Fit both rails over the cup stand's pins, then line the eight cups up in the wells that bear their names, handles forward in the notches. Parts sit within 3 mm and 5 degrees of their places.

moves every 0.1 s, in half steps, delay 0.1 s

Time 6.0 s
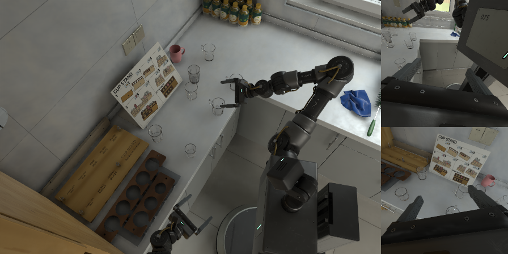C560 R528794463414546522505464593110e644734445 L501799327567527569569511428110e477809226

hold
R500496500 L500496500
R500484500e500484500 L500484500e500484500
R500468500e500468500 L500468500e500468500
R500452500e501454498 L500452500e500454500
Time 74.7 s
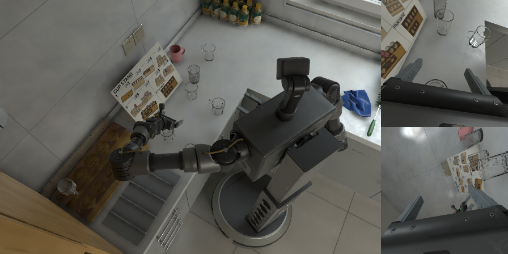C560 R555816469418480554476597499110e673837419 L467831455536569562586500449103e429753357

L573498541499540502500
L573500541499540502500
L573498541500540500500
L573498541500540500500
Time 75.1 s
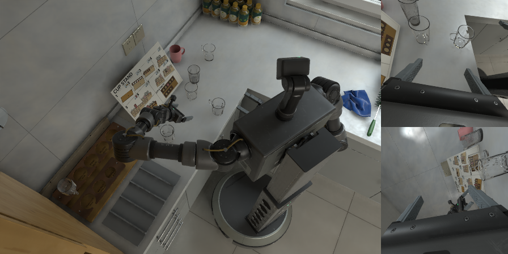C560 R555816469418480554476597499110e673837419 L482831463552570549568500427103e430752376

L572498539498540501500e526486600
L573500541498540501500e533486604
L571498540500538500500e539490598
L566500537500538500500
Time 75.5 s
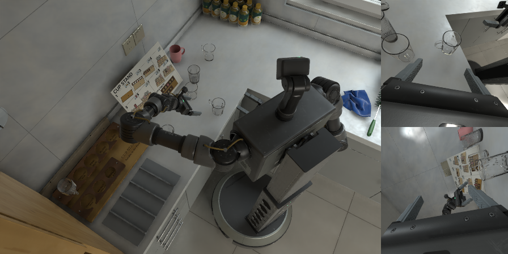C560 R555816469418480554476597499110e673837419 L497831472563571532545500411103e435750396

L555498531500532500500
L547500525500526500500
L533500516500518500500
L522500511502512501500
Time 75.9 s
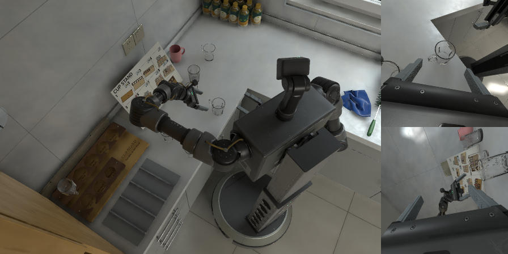C560 R555816469418480554476597499110e673837419 L509831479569570516523500403103e443749413

L511498505502506501500
hold
hold
L500500500
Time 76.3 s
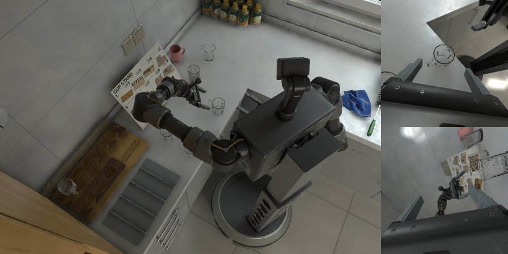C560 R555816469418480554476597499110e673837419 L512831480570571513518500402103e446749416

hold
hold
hold
L499502502
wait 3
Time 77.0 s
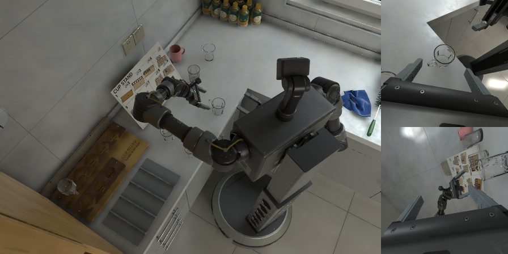C560 R555816469418480554476597499110e673837419 L512831480570571513518500402103e446749416

L510510501
L524522505
L539536508498502501500
L549546511
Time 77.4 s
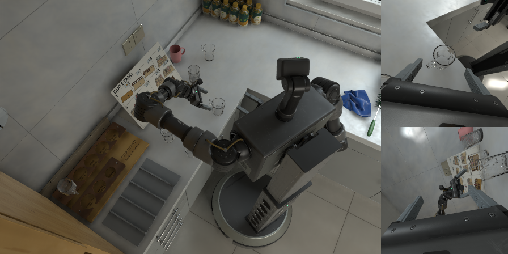C560 R555816469418480554476597499110e673837419 L514834481570571513518500402103e447750418

L555554510
L553552510
L546544508
L536536505
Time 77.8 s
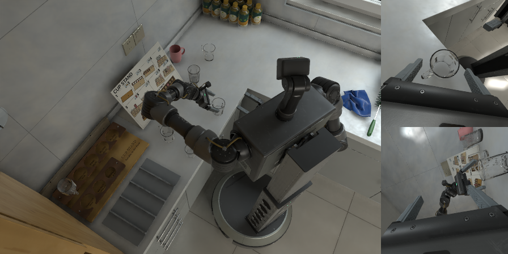C560 R555816469418480554476597499110e673837419 L525844483569571511517499401103e452758425

L526528504
L518518503
hold
L504502501
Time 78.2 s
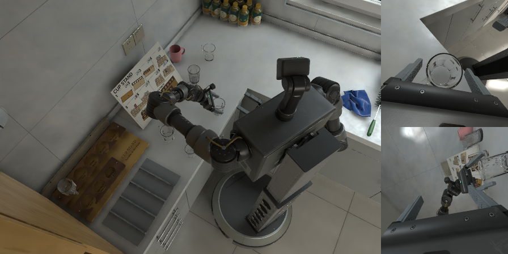C560 R555816469418480554476597499110e673837419 L530849484569571511517499401103e456763428

L500500500
L500500500500502500460
L500500500500502500460
L500500500500500500460
L498500499500500500460
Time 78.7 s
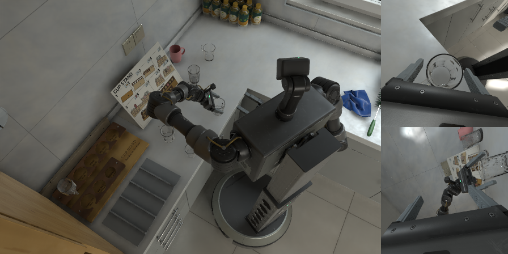C560 R555816469418480554476597499110e673837419 L530849484570571511516499401092e457764429

L498500499500500500460
L500500500500500500490
L500500500500500500490
L500500500500500500490
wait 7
L500484500
L498466499500498500500
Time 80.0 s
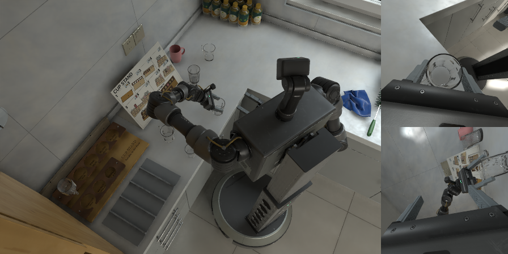C560 R555816469418480554476597499110e673837419 L530849484570571511516499401076e456764429

L490442497500494500500
L478432489500486500500
L458438479501476498500
L444460471501466498500e441476426
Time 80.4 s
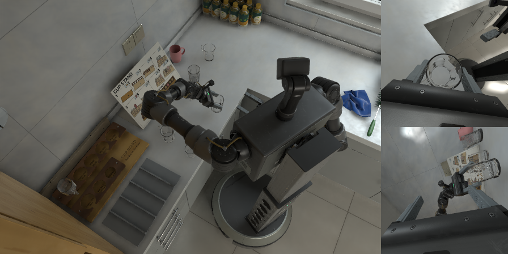C560 R555816469418480554476597499110e673837419 L527838483568571516523499403076e452757425

L435472468501462498500
L432476469500460500500
L431476471500460500500
L431476471500460500500
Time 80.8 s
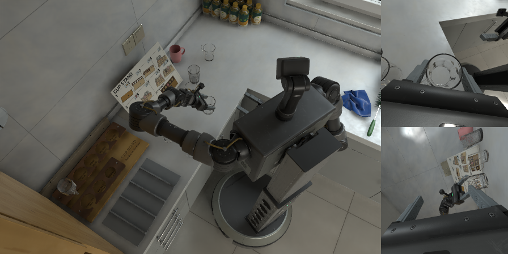C560 R555816469418480553476597499110e674837419 L514833476562571534549500413076e441754409

L430478470500462500500
L425482473500460500500
L421482478500460500500e476486422
L418484479500460500500
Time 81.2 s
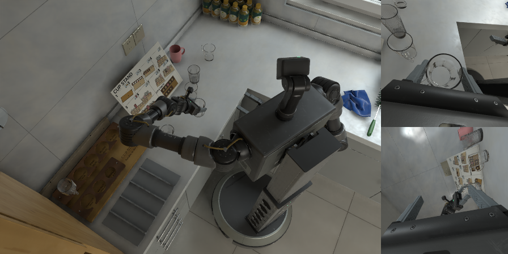C560 R555816469418480553476597499110e674837419 L499829471550571550571500430076e433752391

L415484483500460500500
L413486484500460500500
L407488489500460500500
L405492490500460500500
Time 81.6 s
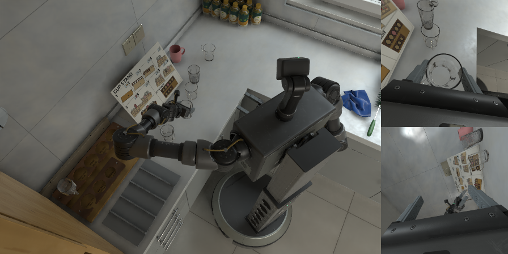C560 R555816469418480553476597499110e674837419 L481826467534571562588500452076e430751376

L401494495500460500500e497494455
L401496497500460500500
L396496500500460500500
L396498498500460500500
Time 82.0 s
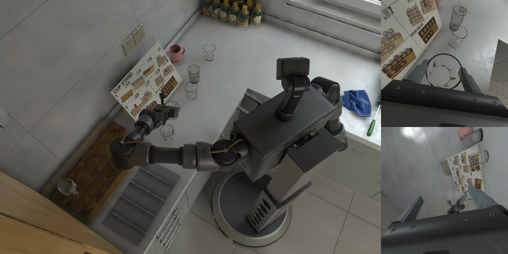C560 R555816469418480554476597499110e674837419 L459825466513571569598499482076e429750364

L397498494499460502500
L403498487499460502500
L412498480500460500500e501496475
L416498473500458500500e501496475
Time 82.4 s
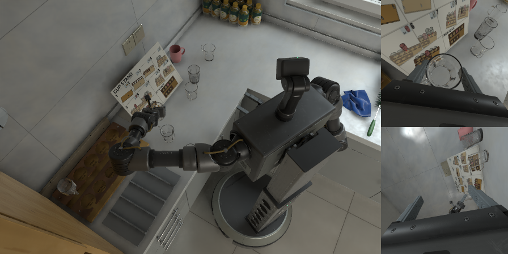C560 R555816469418480554476597499110e673837419 L441825464496571570600499507076e429751360

L425498465500460500500e501494475
L431498458499460502500
L438498450499460502500
L446498444500460500500
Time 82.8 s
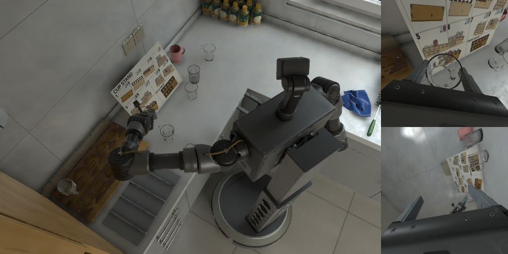C560 R555816469418480554476597499110e674837419 L424825455473571565592500538076e429750353

L453498436500460500500
L459500429500458500500
L464500426500460500500
L465500423500460500500
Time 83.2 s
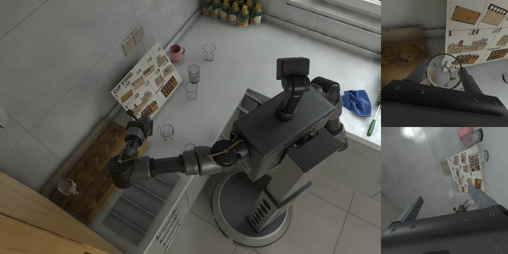C560 R555816469418480553476597499110e674837419 L415825441456571555578499563076e431750345

L464498424500460500500
L462498426499458502500e502492486
L460498432499460502500e500490494
L455498434498460499500
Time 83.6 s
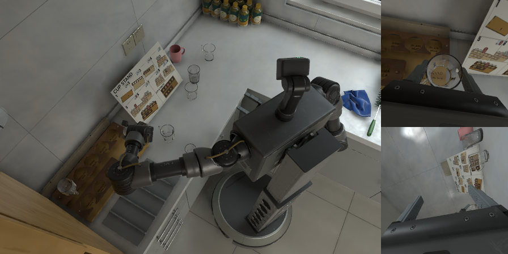C560 R555816469418480553476597499110e674837419 L408825428444571543560499580076e431750341

L453500436498460499500
L448498438500458500500
L447498442500458500500
L443498445498458499500
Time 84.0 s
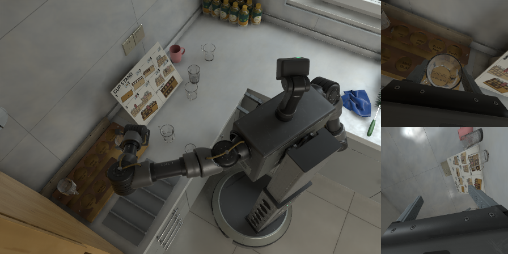C560 R555816469418480554476597499110e673837419 L397825413434571523532499595076e432749341

L442498449498460501500
L440500450499460502500e494490527
L437498452500460500500
L437498454500460500500
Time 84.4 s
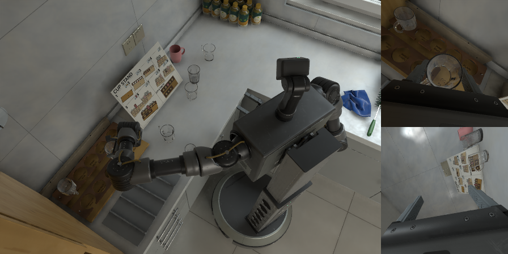C560 R555816469418480554476597499110e673837419 L386825404430571506508499600076e431748344

L439498454498460499500
L444498458498462499500
L452498467500466500500
L461498471499472502500
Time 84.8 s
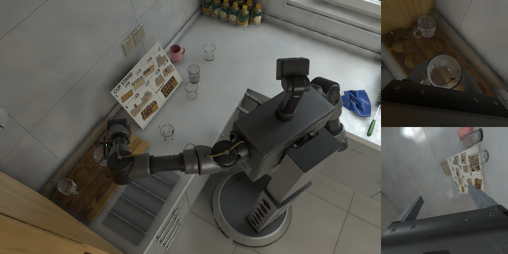C560 R555816469418480554476597499110e673837419 L373825395432571485478499597076e430748351

L471498479499480502500
L481498486500488500500
L492496493500494500500
hold
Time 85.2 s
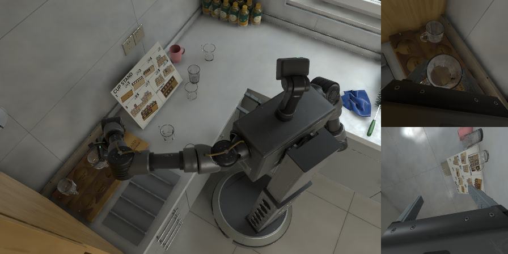C560 R555816469418480554476597499110e673837419 L368825391433571478468499595076e429748355

hold
hold
hold
L483500495
L464500487
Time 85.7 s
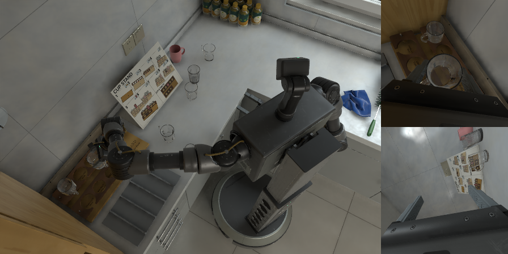C560 R555816469418480554476597499110e673837419 L368825391433571478468499595076e429748355

L440502478
L422504474e499502504
L407506470e500506513
L407508470e494512525
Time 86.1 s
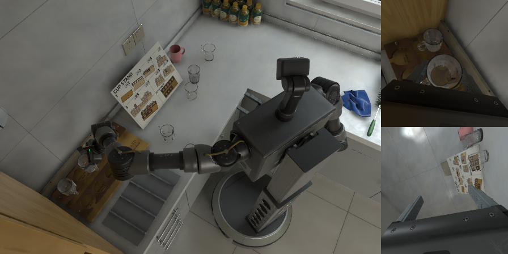C560 R555816469418480553476597499110e673837419 L355826387434571477467500595076e429749355

L422524474e498528529
L446540484e500542527
L474546490
L491542495
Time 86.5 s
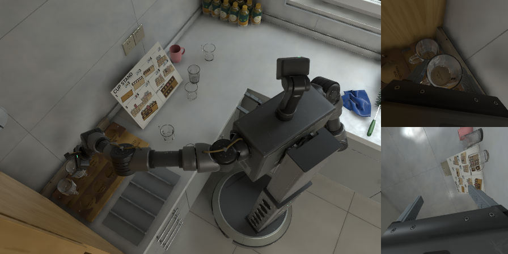C560 R555816469418480554476597499110e674837419 L340832382433571477467500595076e429754360

L500536500
L502536501
L502532501
L502526501
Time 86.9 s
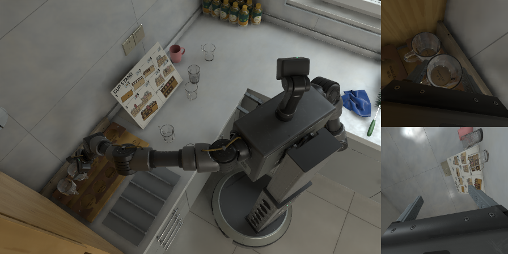C560 R555816469418480554476597499110e674837419 L340841382433571478468499595076e429761364

L502514501
hold
hold
hold
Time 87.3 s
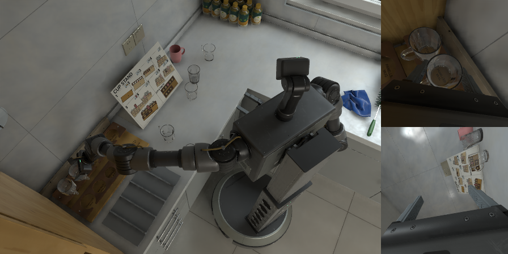C560 R555816469418480554476597499110e673837419 L340843382433571478468499595076e429762365

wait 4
L502496499
hold
hold
hold
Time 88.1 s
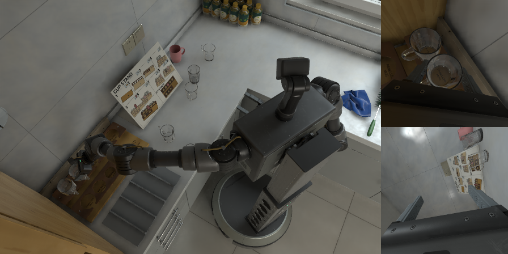C560 R555816469418480554476597499110e673837419 L340843382433571478468499595076e429762364

L502502501
L503504503
L503508503
L502506501
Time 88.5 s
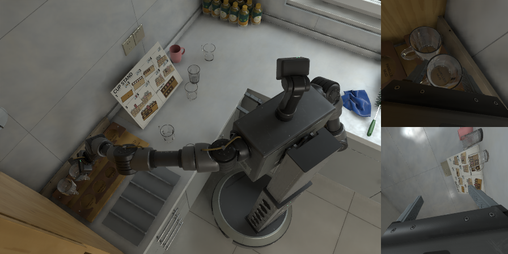C560 R555816469418480554476597499110e674837419 L340844382433571478468499595076e429763365

L500506500
L500504500500500500514
L500502500500500500511
hold
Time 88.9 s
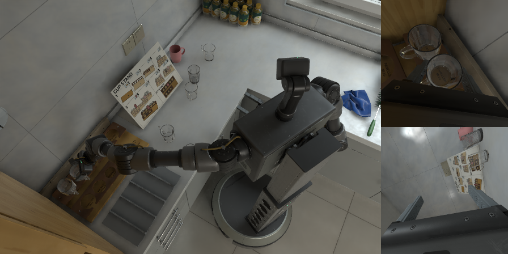C560 R555816469418480554476597499110e673837419 L340845382433571478468499595077e430763365

hold
hold
L502500501
hold
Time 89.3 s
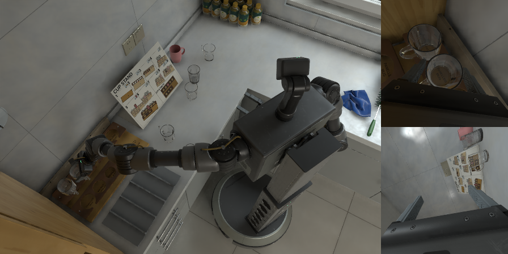C560 R555816469418480554476597499110e674837419 L340845382433571478468499595087e430764365

hold
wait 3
L508488502
L517478505
L525466508
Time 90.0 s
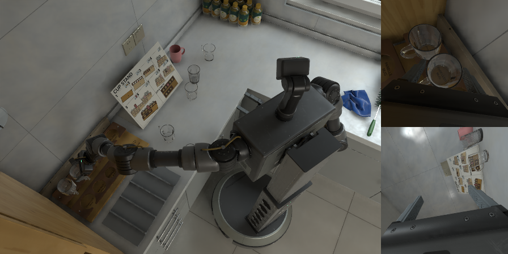C560 R555816469418480554476597499110e674837419 L341844382433571478468499595087e429763365

L531460509500502500514
L541448517
L553438526500504500500
L564434544499510502500
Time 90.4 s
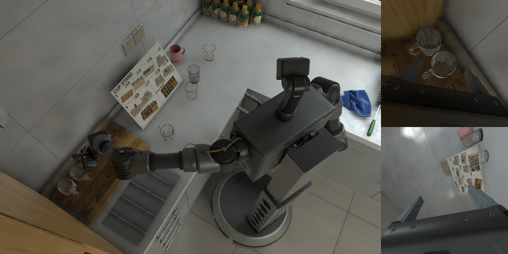C560 R555816469418480554476597499110e674837419 L348835385433571479469499595101e429757358

L571438557499516502500
L573444568498520501500e504468495
L573448570498520501500e500472508
L574450573499520504500e499474516
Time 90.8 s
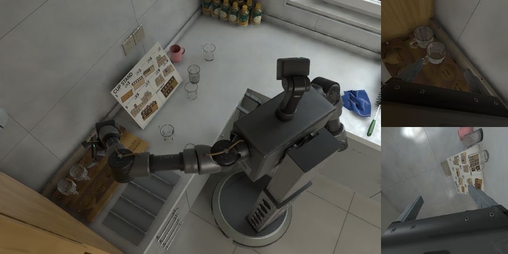C560 R555816469418480554476597499110e673837419 L363823397430570486480500598101e430750353

L576448573499522504500e501474519
L576448573499522504500e501464530
L574448573499522502500e504446543
L572450572499520502500e507438552
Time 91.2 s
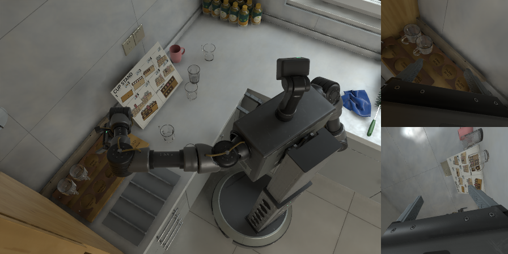C560 R555816469418480554476597499110e673837419 L378812411426567497495499600101e430744356

L571452568499520502500e511436553
L562458558499518502500e513444548
L549466546499514502500e514448542
L534476531499510502500e512462531
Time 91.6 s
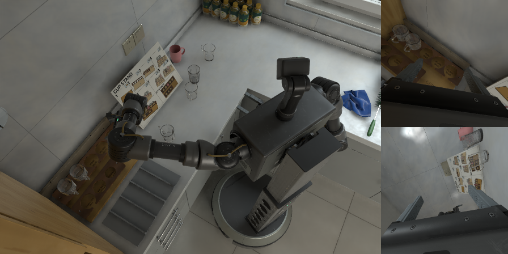C560 R555816469418480554476597499110e673837419 L391803424425566507509500600101e431732365

L525484522500506500500
hold
L505498506
hold
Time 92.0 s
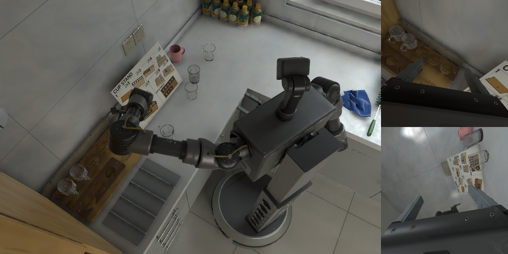C560 R555816469418480554476597499110e673837419 L395800428425566510512500599101e433727370

hold
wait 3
B500500495
B500500486
B500500476
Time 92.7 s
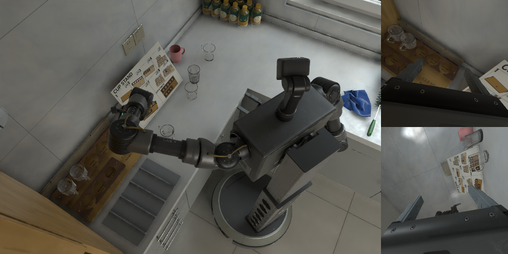C560 R556816469418480554476597499110e674837419 L395800430425566510513500599101e433727371

B500500466
L501498504 B500500457
R502500501 B500500448
L501500502 B500500441
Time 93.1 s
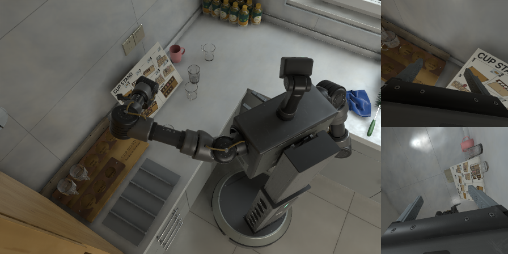C560 R565816472425480563476597502110e677837410 L402800451427566519524500597101e432727386

L503500503500502500500 B500500435
R502500501 B500500430
B500500424
B500500423
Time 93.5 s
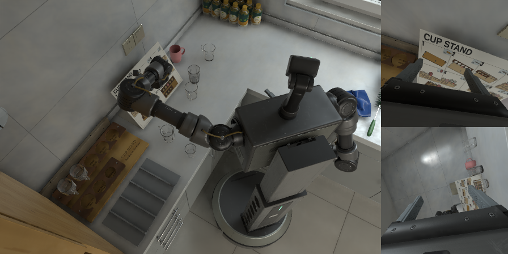C560 R584816475439480577477597506110e680837392 L419800488433566534544500590101e436727416

B500500420
R502500501 B500500420
B500500421
B500500422
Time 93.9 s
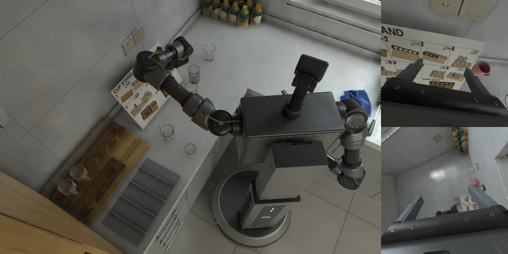C560 R606816473460480589479597512110e680837370 L449800525443566549565500576101e448727451

B500500427
B500500431
B500500436
B500500445
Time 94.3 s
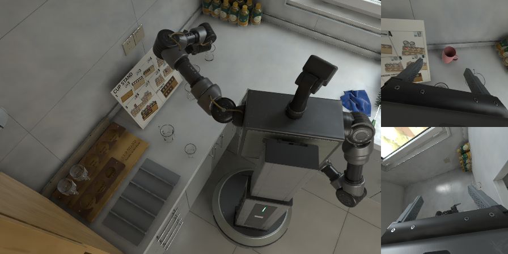C560 R627816466482480596482597517110e672837346 L488800555456566561581500558101e471727487

L499500498 B500500452
R498500499 B500500460
L496500499 B500500469
B500500479
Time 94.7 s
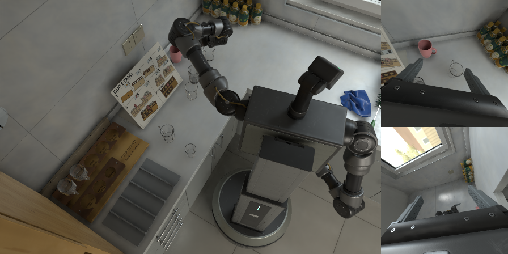C560 R636816461494480598484597519110e668837337 L508800565464566566587500549101e483727498

B500500489
R498498501 L496500499 B504500497
B515500501
B531500501
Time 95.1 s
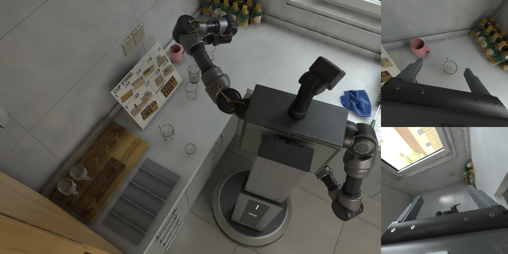C560 R638816460497480598485597519110e666837334 L513800568466566567589499546101e487727503

B544500501
L507506512498498501500 B552500501
B553500501
R499500498 B549500501
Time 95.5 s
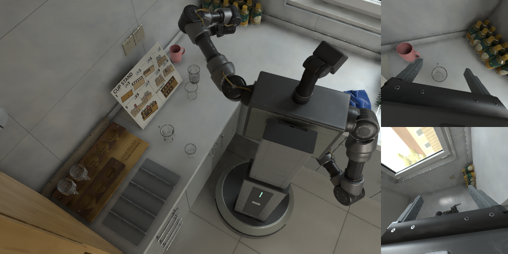C560 R646816479497480598485597519110e672837351 L520800587465566566588500547101e493727519

B539500501
B524500501
B510500502
B501500510
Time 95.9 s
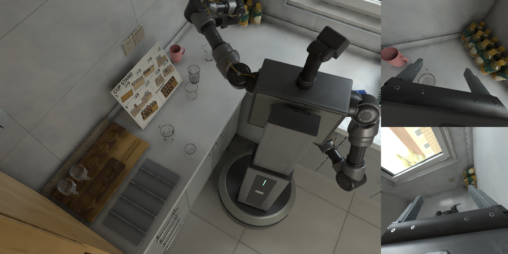C560 R651816494496480598485597519110e678837367 L525801601464566566588500547101e500727535

B499500525
L495500496 B499500541
B500500553
R497500503 L496504501 B500500563
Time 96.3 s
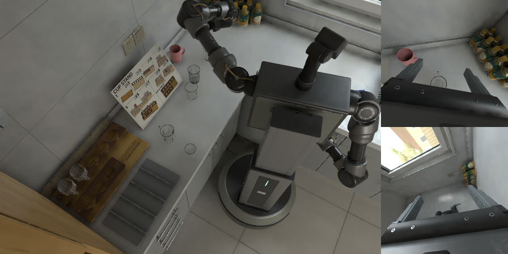C560 R643816496487480597483597518110e682837373 L508800591459566563584500555101e491727528

B500500568
L499496496 B500500571
B500500568
B500500562
